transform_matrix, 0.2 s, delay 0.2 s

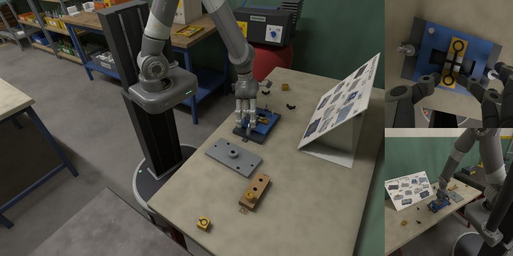R 405 256 61, 21 5 -98, 44 -90 4, 27, tips 0 -27 175, 30 95 176, 0 24 178, -30 94 176. Base. Camera 907 -425 725, -62 43 -66, 64 76 -10
matrix: 0.872 0.443 0.207 0.405 0.442 -0.895 0.054 0.256 0.209 0.045 -0.977 0.061; gripper: 0.027; thumb: 0.000 -0.027 0.175; index: 0.030 0.095 0.176; middle: 0.000 0.024 0.178; ring: -0.030 0.094 0.176
base: 0.000 0.000 0.000

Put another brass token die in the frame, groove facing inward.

matrix: 0.872 0.443 0.208 0.405 0.443 -0.895 0.047 0.256 0.207 0.051 -0.977 0.071; gripper: 0.035; thumb: 0.000 -0.032 0.175; index: 0.030 0.095 0.175; middle: 0.000 0.028 0.178
